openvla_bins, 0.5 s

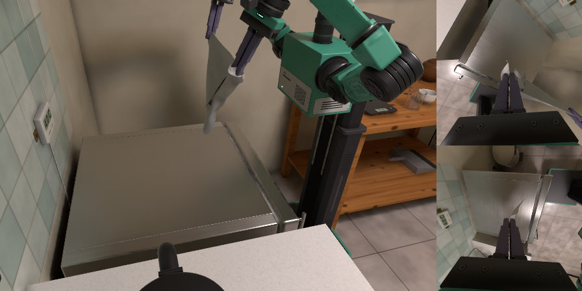R -24 -331 935, -24 90 35, 94 12 33, 2. L 44 -177 713, -41 71 58, -73 -63 27, 2. Camera 598, 2 -83 -55

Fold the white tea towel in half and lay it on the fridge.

128 128 128 128 128 128 0 128 128 128 128 128 128 2
